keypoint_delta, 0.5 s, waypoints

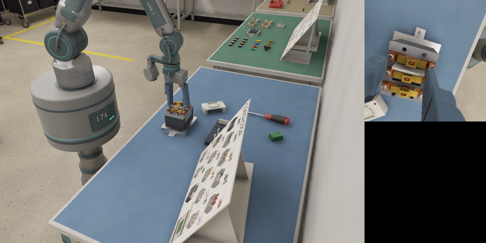R -55 614 1022, -4 100 1, -90 -4 43, 56. Base. Camera 732, -1 57 82, 100 2 0

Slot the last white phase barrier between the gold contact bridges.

R554474497504500499495499503 B500500500
